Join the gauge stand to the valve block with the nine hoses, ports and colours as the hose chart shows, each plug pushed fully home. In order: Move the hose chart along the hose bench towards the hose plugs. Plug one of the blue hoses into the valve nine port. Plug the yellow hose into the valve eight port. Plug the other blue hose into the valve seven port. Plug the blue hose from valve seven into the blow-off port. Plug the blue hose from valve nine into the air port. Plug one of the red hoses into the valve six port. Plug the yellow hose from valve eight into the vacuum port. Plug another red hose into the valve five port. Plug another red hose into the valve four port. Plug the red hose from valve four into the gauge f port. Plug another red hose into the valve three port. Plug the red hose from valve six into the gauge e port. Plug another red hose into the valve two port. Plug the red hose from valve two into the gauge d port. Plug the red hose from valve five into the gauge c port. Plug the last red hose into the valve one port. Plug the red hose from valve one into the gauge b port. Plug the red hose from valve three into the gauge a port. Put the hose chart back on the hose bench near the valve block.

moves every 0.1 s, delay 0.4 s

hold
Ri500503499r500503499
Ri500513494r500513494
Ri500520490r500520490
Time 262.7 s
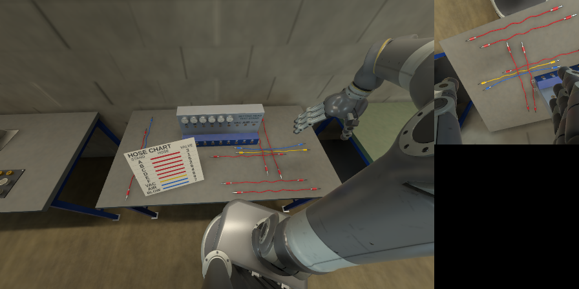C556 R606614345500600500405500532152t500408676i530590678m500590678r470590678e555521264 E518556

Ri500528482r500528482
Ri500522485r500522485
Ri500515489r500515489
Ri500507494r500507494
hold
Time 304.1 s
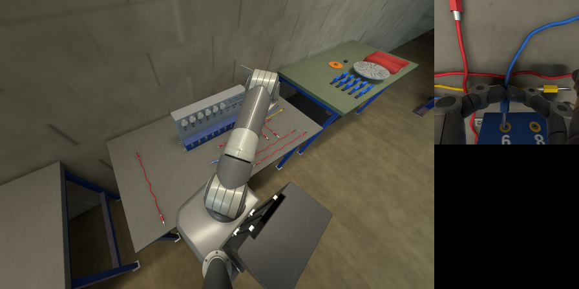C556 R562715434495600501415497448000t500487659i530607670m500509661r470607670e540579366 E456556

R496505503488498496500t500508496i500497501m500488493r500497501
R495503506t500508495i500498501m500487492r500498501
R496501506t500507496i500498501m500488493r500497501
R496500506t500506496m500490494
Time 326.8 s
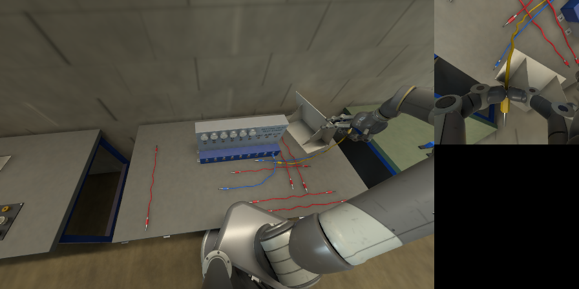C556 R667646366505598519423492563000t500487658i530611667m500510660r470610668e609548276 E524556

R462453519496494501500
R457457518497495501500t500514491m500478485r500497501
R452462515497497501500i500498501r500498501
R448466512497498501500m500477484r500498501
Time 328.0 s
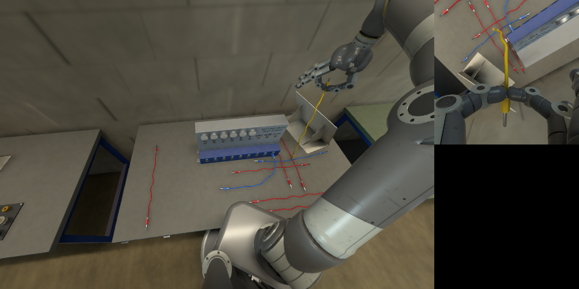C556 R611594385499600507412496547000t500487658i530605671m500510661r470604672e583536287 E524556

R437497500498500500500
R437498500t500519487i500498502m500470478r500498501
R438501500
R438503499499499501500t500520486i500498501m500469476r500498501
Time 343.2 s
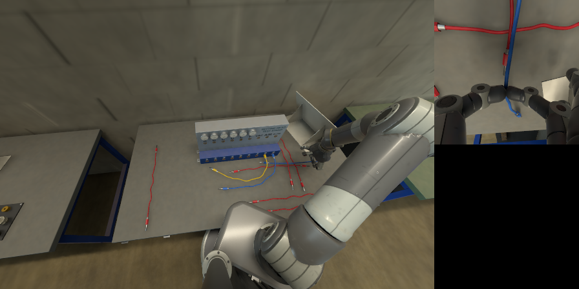C556 R651704354520598505499495600000t500487659i530602673m500509662r470602673e602558301 E524556

R508522492500504499500
R506519496500503499500
R505515498500502499500
R503511498
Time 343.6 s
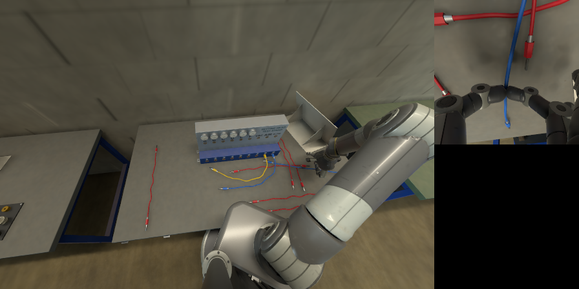C556 R658712344520598502512495599000t500487659i530608669m500509662r470609669e606562301 E524556

R501507499
Ri500501500
R500501500500501500500
R500501500r500501499
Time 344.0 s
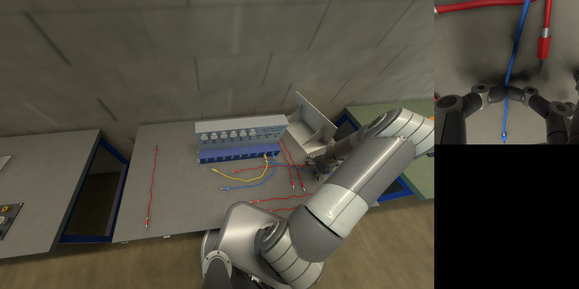C556 R660720342521598501517495598000t500487659i530609668m500509662r470610669e608568304 E524556

hold
hold
hold
Rm500494496
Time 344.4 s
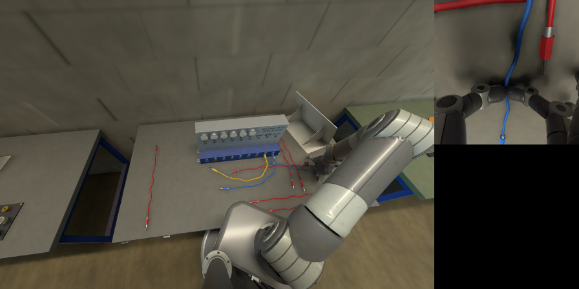C556 R661721342521598502517494598000t500487659i530612667m500509662r470610669e609569304 E524556

Rt500499498i500502498m500499497r500503498
Rt500490499i500505496m500510498r500510493
Rt500484500i500508494m500517498r500513490
Rt500485501i500511491m500517500r500511491
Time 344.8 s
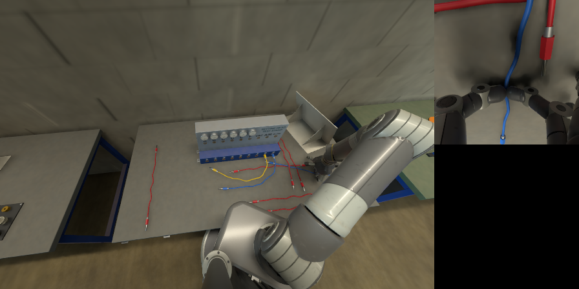C556 R661721342521598502517494598000t500487659i530612667m500509662r470610668e609569304 E524556

Ri500509493
Rt500496499
hold
hold
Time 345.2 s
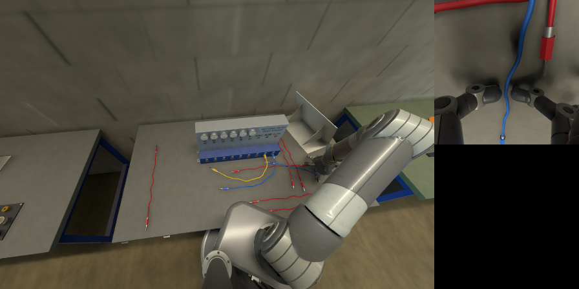C556 R661721342521598502517495598018t500478658i530617663m500519660r470620661e609569304 E524556

hold
hold
R500498500
R500495500
R500490500
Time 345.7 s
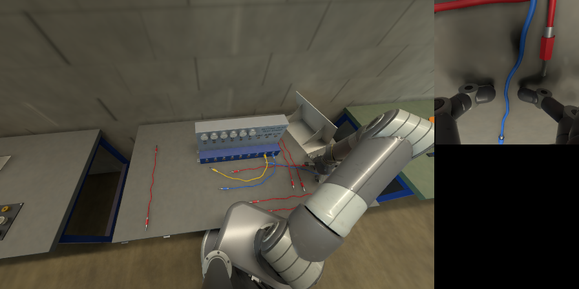C556 R661721342521598501517495598032t500471658i530625657m500527660r470625657e609569305 E524556

R500484500e499488491
R500477500e498484488
R500474499500500500500t500504500m500495500
R500476500t500503500i500499501m500497499r500499501
R500481500t500504500i500499500m500497500r500501500
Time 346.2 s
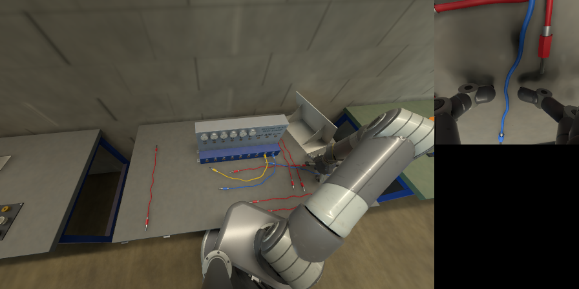C556 R661719342521598501517495598032t500471658i530625657m500527660r470625657e608568304 E524556

R500489500t500501500m500498499r500499501
Rt500502499i500496503m500496498r500493506
Rt500499500i500503497m500499500r500499501
Rt500501499i500503497m500497499r500501499
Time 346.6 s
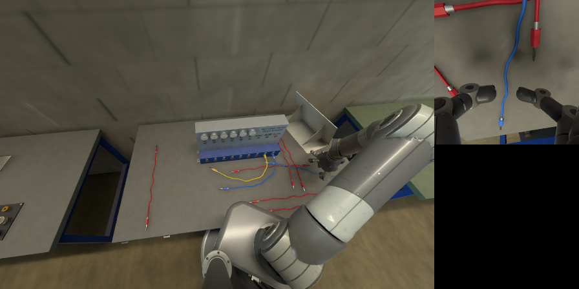C556 R661708342522598502517494598027t500473658i530625657m500524660r470624657e606560299 E524556

R501500500t500499500i500507494m500500501r500506494
R507497499t500502499i500504497m500497499r500501499
R515493497t500501501i500508493m500502501r500503497
R524489495i500505496
